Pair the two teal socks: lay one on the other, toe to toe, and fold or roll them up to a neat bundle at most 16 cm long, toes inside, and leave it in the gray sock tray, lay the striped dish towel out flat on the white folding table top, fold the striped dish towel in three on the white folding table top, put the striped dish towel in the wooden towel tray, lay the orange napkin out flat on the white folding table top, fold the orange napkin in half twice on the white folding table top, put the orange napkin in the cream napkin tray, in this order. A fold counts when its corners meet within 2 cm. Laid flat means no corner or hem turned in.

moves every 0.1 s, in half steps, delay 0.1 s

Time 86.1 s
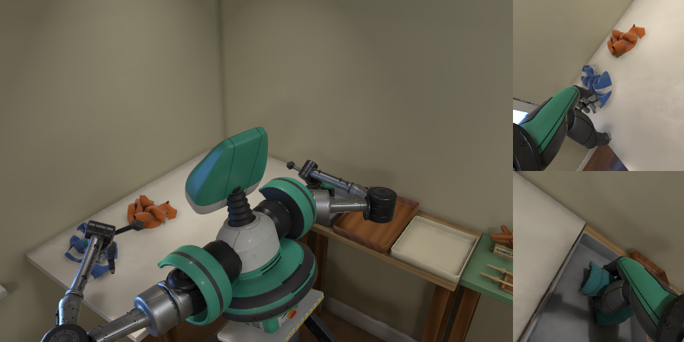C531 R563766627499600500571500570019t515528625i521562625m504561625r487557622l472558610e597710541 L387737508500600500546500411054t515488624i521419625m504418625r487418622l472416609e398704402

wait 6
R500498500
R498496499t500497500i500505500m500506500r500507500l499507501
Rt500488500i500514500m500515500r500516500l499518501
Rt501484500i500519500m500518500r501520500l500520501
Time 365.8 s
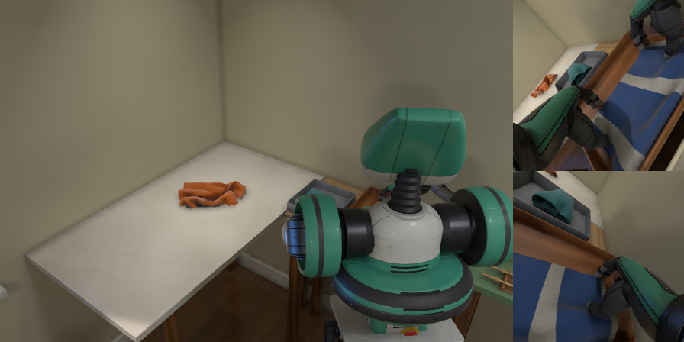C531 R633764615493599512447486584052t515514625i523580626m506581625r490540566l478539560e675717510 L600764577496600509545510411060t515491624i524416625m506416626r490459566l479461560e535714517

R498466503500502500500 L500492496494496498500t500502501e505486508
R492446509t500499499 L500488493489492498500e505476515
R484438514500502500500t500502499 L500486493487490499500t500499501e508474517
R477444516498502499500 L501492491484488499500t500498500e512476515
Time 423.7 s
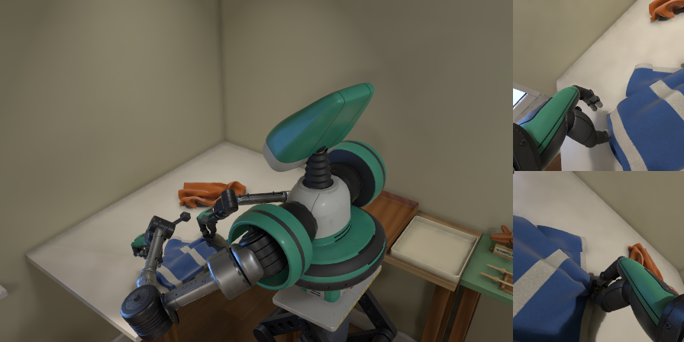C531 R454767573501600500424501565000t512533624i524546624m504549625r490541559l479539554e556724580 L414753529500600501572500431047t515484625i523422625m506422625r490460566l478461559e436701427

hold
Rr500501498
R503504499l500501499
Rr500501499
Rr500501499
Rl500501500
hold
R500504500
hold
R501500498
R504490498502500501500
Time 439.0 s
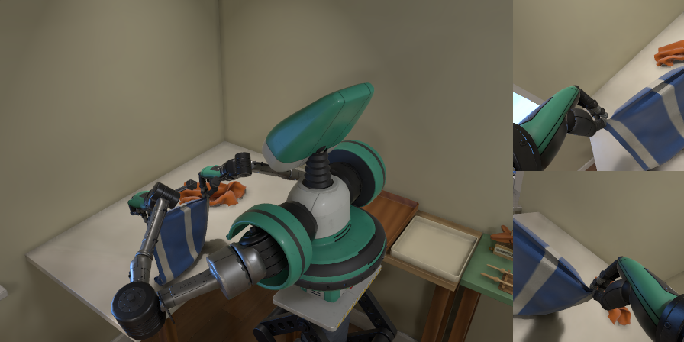C531 R454715573477596517423471557000t513539623i524549625m506543623r490543556l478542551e552713588 L415706526482596520565527429000t515463625i525452625m507452626r490457556l478458551e435687417

R476434518506496509500 L486422503511494509500
R480432516506498509500 L484422506511496509500e492478512
R483428515506500509500 L482422510509498508500
R484422514508500510500 L482422512509500508500
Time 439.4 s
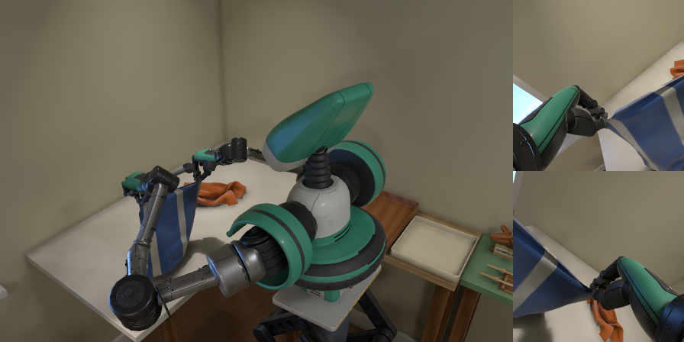C531 R449702576472594520424465555000t513539623i524549625m506543623r490543556l478542551e547709589 L412691528476594526566535433000t515463625i525452625m507452626r490457556l478458551e434685418

R485420512508500510500 L484424514509500508500
R488420511506500509500e473462509 L487424513506500509500
R491420511506500509500 L489422510506500509500
R492420509508500510500 L491422506509500508500
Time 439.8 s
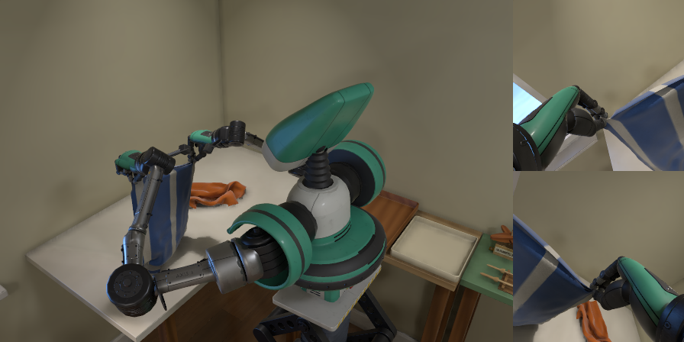C531 R446685579465590525427457553000t513539623i524549625m506543623r490543556l478542551e541702591 L409674531470590531563543435000t515463625i525452625m507452626r490457556l478458551e431681424

R494420506508500510500 L492420505509500508500
R495426504506500509500 L495426504507500507500
R495432504505500508500 L495432504507500507500e495474516
R497444505506500506500 L498444503506500506500
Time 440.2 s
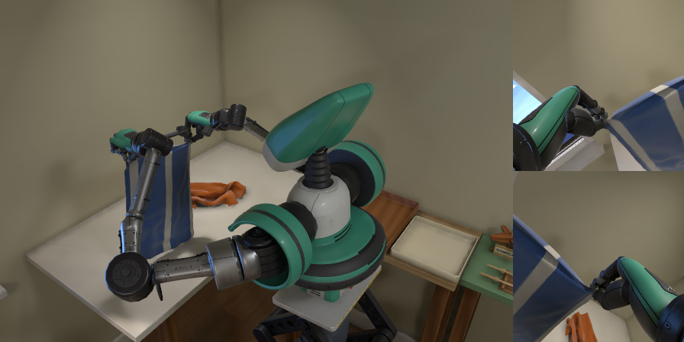C531 R444668580460587529430450551000t513539623i524549625m506543623r490543556l478542551e536694591 L407658532465587536561550438000t515463625i525452625m507452626r490457556l478458551e430677429

R499458502504500505500 L499458502504500505500
R500472500 L499474502
L498488499502500501500
hold
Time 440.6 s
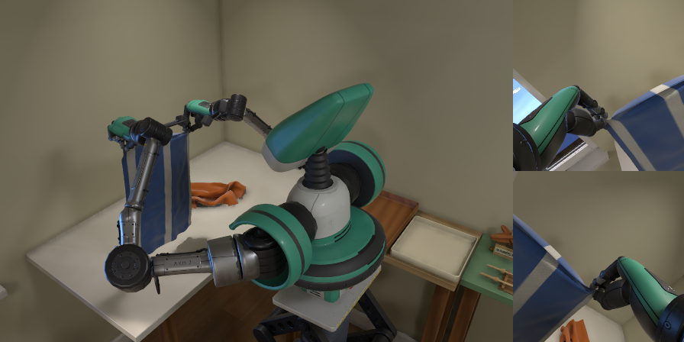C531 R443660581457585531431447550000t513539623i524549625m506543623r490543556l478542551e532690591 L406650533463585538559553439000t515463625i525452625m507452626r490457556l478458551e429673432

hold
hold
hold
hold
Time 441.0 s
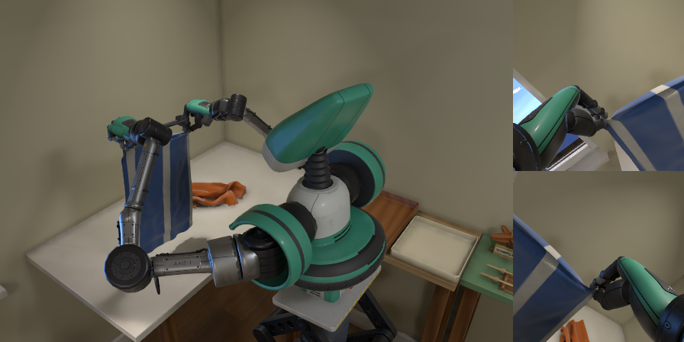C531 R443660581457585531431447550000t513539623i524549625m506543623r490543556l478542551e532690591 L406650533463585538559553440000t515463625i525452625m507452626r490457556l478458551e429673432

hold
hold
hold
hold
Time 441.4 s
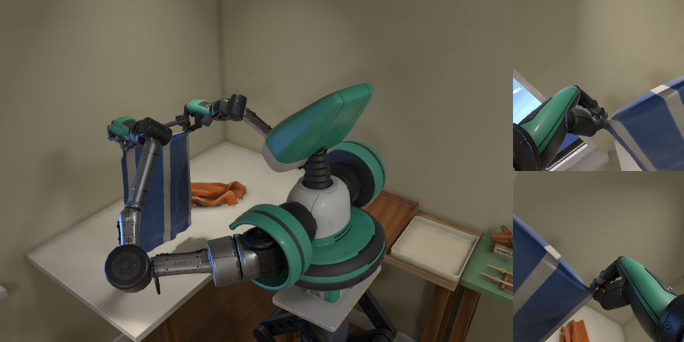C531 R443660581457585531431447550000t513539623i524549625m506543623r490543556l478542551e532690591 L406650533463585538559553440000t515463625i525452625m507452626r490457556l478458551e429673432

hold
hold
hold
hold
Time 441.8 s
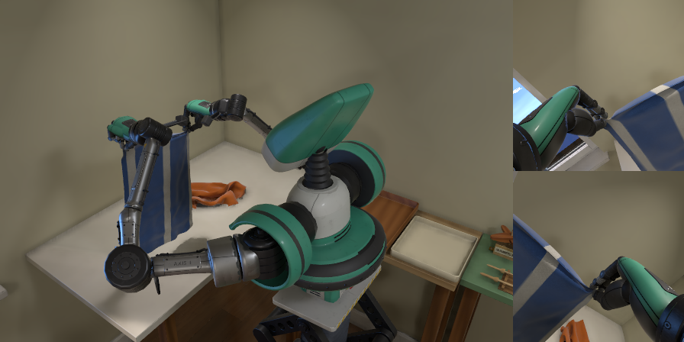C531 R443660581457585531431447550000t513539623i524549625m506543623r490543556l478542551e532690591 L406650533463585538559553440000t515463625i525452625m507452626r490457556l478458551e429673432

hold
hold
hold
hold
